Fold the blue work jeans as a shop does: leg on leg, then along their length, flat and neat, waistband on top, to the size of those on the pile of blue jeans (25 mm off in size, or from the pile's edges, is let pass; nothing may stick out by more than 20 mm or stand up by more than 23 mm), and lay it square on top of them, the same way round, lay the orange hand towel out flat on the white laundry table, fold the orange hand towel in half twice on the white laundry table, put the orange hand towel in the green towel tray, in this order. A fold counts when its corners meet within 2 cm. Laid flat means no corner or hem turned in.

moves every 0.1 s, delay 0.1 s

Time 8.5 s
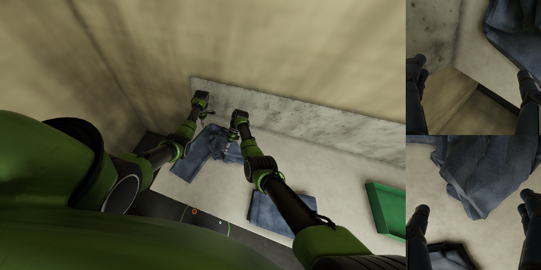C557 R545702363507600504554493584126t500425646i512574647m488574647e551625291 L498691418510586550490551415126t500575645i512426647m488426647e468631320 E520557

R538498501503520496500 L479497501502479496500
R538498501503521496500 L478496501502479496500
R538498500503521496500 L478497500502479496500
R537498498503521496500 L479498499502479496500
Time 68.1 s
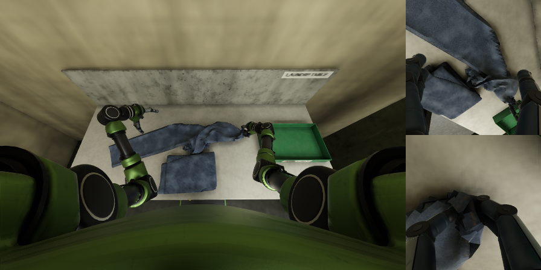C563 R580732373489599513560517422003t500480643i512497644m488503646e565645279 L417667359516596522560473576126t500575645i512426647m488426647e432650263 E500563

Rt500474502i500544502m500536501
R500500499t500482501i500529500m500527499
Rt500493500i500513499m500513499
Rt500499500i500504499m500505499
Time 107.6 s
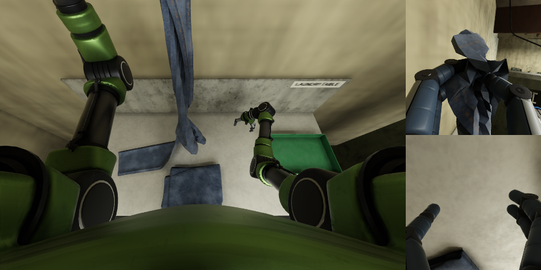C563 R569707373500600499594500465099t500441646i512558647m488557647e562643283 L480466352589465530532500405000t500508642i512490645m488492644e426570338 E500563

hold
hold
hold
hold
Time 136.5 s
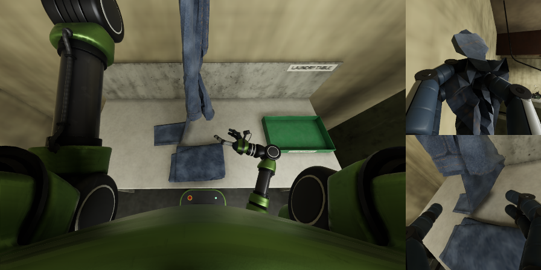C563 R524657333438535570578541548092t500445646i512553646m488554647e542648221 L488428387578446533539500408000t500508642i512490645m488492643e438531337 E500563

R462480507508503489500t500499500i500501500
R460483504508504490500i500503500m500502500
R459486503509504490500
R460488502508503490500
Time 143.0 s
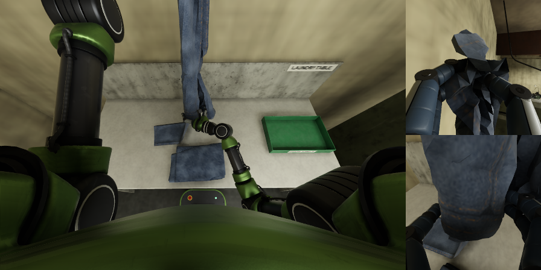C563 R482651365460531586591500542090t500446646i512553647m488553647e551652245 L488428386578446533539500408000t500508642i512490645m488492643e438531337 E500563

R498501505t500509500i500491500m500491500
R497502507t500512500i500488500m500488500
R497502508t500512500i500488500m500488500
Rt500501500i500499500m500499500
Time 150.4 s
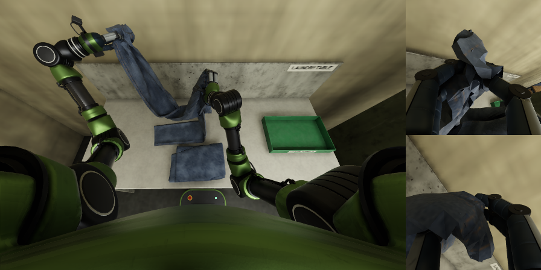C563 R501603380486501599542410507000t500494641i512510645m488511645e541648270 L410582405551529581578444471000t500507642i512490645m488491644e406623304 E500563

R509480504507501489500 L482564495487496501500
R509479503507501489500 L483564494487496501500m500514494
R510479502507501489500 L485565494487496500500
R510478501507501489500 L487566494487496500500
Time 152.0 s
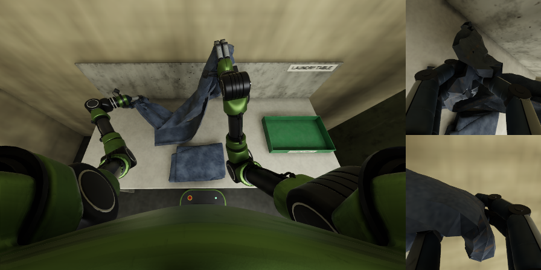C563 R513576386484478596490403476000t500494641i512510645m488510645e537642284 L396671396540572557578441521000t500507641i512490645m488491645e410635290 E500563

R512475504508502487500 L508562475485496498500
R512474503509501487500 L510560471485497498500
R512475503509501487500 L512559468485497498500
R512475503508501487500 L513557466485497498500
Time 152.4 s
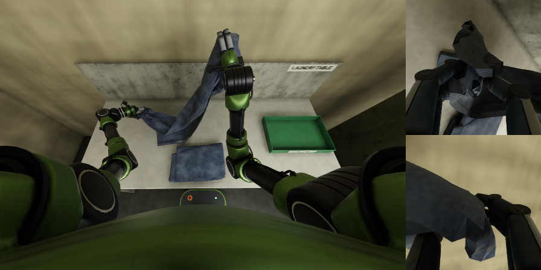C563 R516569388482472594475408469000t500494641i512510645m488510645e537641287 L398692388540580545575443534000t500507641i512490645m488491645e412637288 E500563

R511477503507501488500 L512550467486497498500
R509480502506501490500 L509541469488498498500
R507484501505501492500 L507531473491498498500
R506488500504501494500 L506521478494499498500
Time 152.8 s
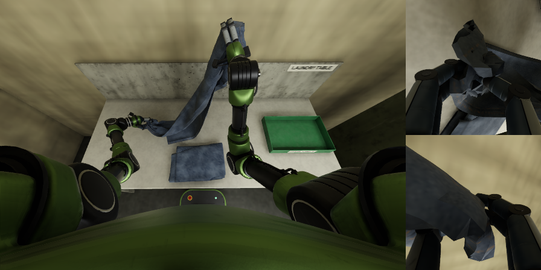C563 R519562389479468592462416462000t500494641i512510645m488510645e537639291 L402710378540585534572448545000t500507641i512490645m488491645e413639286 E500563

L504512485
R503495499502500499500
hold
hold
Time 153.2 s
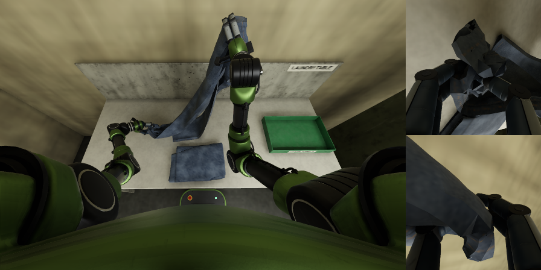C563 R520559390478466591457419460000t500494641i512510645m488510645e538638292 L403716372542586530571449549000t500507641i512490645m488491645e413640284 E500563

hold
hold
hold
hold
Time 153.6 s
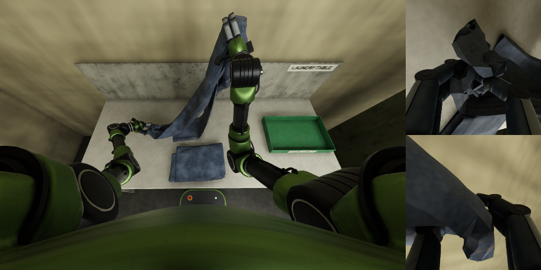C563 R520559390477466591458419459000t500494641i512510645m488510645e538638292 L403716372542586529571449549000t500507641i512490645m488491645e413640284 E500563

hold
hold
hold
hold
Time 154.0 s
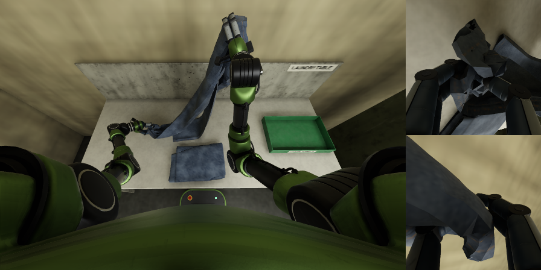C563 R520559390478466591458419459000t500494641i512510645m488510645e538638292 L403716372542586529571449549000t500507641i512490645m488491645e413640284 E500563

hold
hold
hold
hold
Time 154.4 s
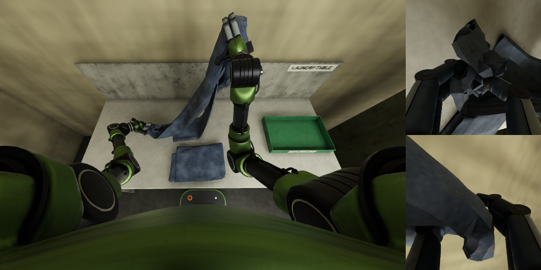C563 R520559390478466591458419459000t500494641i512510645m488510645e538638292 L403716372542586529571449549000t500507641i512490645m488491645e413640284 E500563

hold
hold
hold
hold
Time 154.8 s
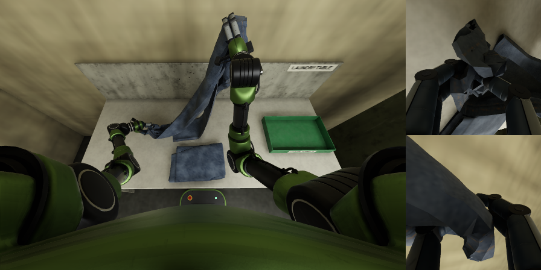C563 R520559390478466591458419459000t500494641i512510645m488510645e538638292 L403716372542586529571449549000t500507641i512490645m488491645e413640284 E500563

hold
hold
hold
hold
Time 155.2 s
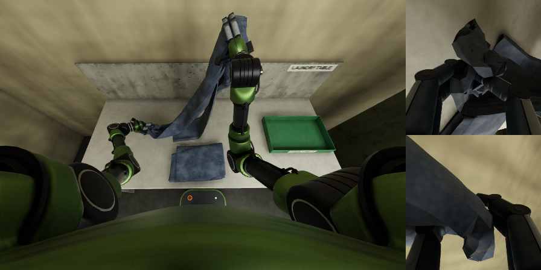C563 R520559390478466591458419459000t500494641i512510645m488510645e538638292 L403716372542586529571449549000t500507641i512490645m488491645e413640284 E500563

hold
hold
hold
hold
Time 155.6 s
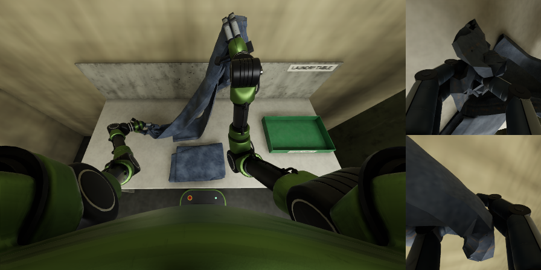C563 R520559390478466591458419459000t500494641i512510645m488510645e538638292 L403716372542586529571449549000t500507641i512490645m488491645e413640284 E500563

hold
hold
L501497498
hold
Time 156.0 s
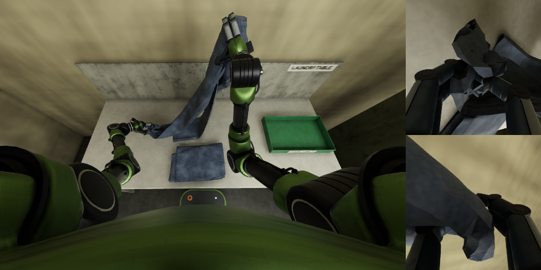C563 R520559390478466591458419459000t500494641i512510645m488510645e538638292 L403716372542586529571449549000t500507641i512490645m488491645e413640284 E500563

hold
hold
hold
L501500499t500488494i500512495m500510495
Lt500508502i500493501m500491501
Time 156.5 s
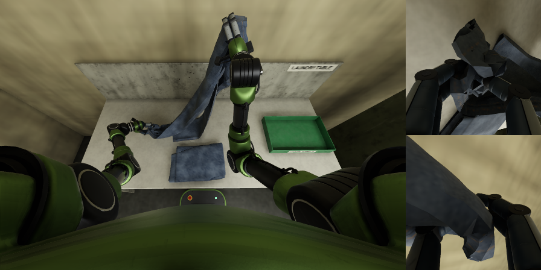C563 R520559390478466591458419459000t500494641i512510645m488510645e538638292 L403715372542586529571449549000t500507641i512490645m488491645e414640284 E500563

Lt500533506i500468503m500472504
Lt500542505i500460502m500464503
Lt500537502i500464500m500462500
Lt500523498m500476498
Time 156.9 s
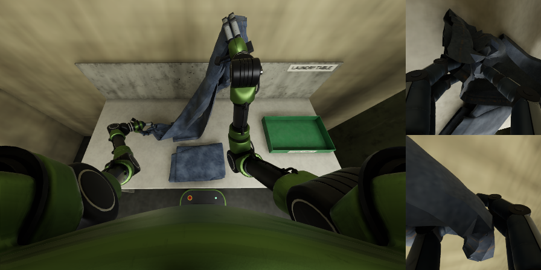C563 R520559390477466591458419459000t500494641i512510645m488510645e538638292 L403716372542586529571449549046t500532647i512467648m488471648e413640284 E500563

hold
Lt500505499i500497499
hold
hold
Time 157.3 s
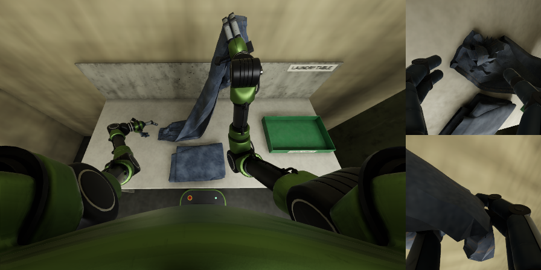C563 R520559390478466591458419459000t500494641i512510645m488510645e538638292 L403716372542586529571449549090t500554645i512447646m488447647e413640284 E500563

hold
L501498499
L502498500500500501500
L502497500
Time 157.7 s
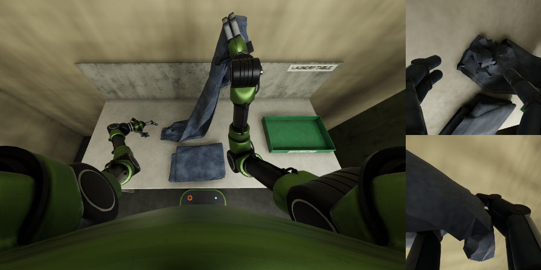C563 R520559390477466591458419459000t500494641i512510645m488510645e538638292 L403716372542586529571449549090t500554645i512447646m488447646e413640284 E500563

hold
L502498499
hold
hold
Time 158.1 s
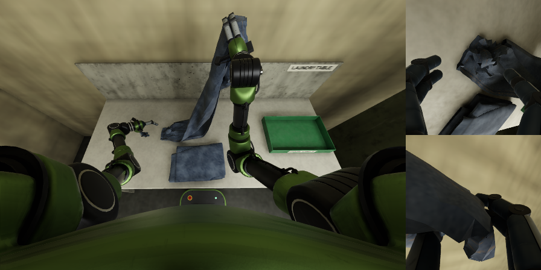C563 R520559390478466591458419459000t500494641i512510645m488510645e538638292 L403715372541586529571450549090t500554645i512447646m488447646e414640284 E500563

hold
R501498498500499500500 L500495501502500500500t500502500i500498500m500498500
R501497498500498500500 L500491504505501500500t500510500i500490500m500490500
R501496498500497500500 L500483510508501502500t500517500i500482500m500482500
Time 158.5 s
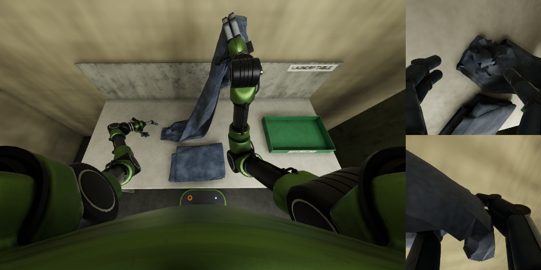C563 R520559390477466591458419459000t500494641i512510645m488510645e538638292 L403715372541586529571449549091t500555645i512447646m488447646e414640284 E500563

R501496499501495500500 L502474517512502503500t500515501i500483500m500483500
R500495499501493500500 L504464523515503504500i500489500m500488500
R500495499500492500500 L505456528518504505500t500506500i500495500
R500494499500491500500 L507450528520504505500
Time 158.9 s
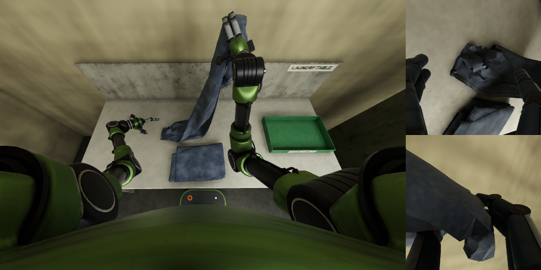C563 R520558390473466590460419457000t500494641i512510645m488510645e539638293 L403708378540583538573446541126t500571646i512428646m488428646e415640283 E500563

R500494498500491500500 L508446527521504505500
R499493498500490500500 L509444524521504505500
R499493498500490500500 L510443522521505505500
R499494498500490500500 L512442520521505505500
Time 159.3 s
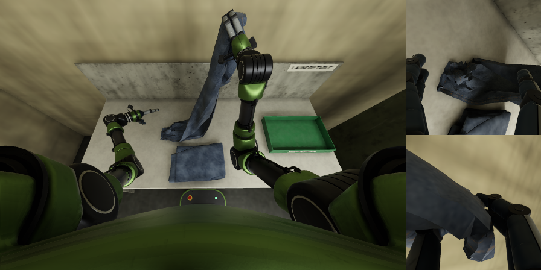C563 R519557390464466587464419453000t500494641i512510645m488510645e541637295 L405692388537575554578443525126t500575646i512426646m488426647e417642282 E500563

R500495499501491501500 L514441518521505505500
R499495499501491501500 L517440515521505504500
R499494499501491501500 L519439512521505504500
R499494498500491500500 L520438509520506504500
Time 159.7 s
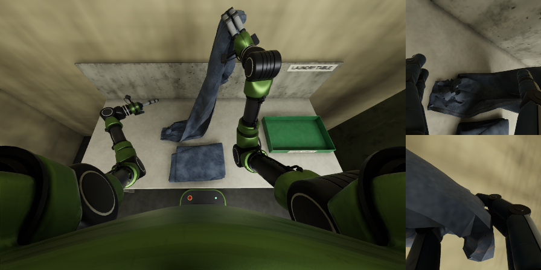C563 R518556390455466582470419450000t500494641i512510645m488510645e544636297 L409673395537563569582444507126t500575646i512426646m488426647e419642282 E500563

R499494498500491500500 L521438507520506504500
R499494498500491500500 L522439504520506504500
R499494499500491500500 L523441501520506504500
R500494499500491500500 L524441497521506503500
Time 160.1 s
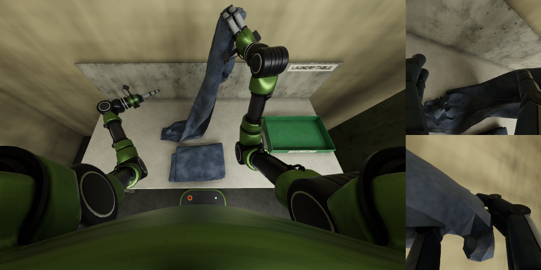C563 R517554390447466578475419447000t500494641i512510645m488510645e546635299 L415653399539548579585448490126t500575646i512426646m488426647e421643281 E500563

R499494499500491500500 L525442494520506503500
R499494499500491500500 L526442491520506503500
R499494498500491500500 L526442488520506503500
R499494498500491500500 L526443485520506503500
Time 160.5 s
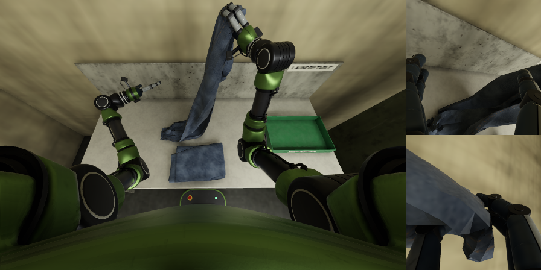C563 R516553390440466572480419445000t500494641i512510645m488510645e549633301 L423634398543531585586456474126t500575646i512426646m488426647e423644280 E500563

R499494498501491501500 L526444482520506503500
R499494499501491501500 L526444479520506503500
R499495500500491500500 L526444477519506502500
R500494499500491500500 L527445475519507502500
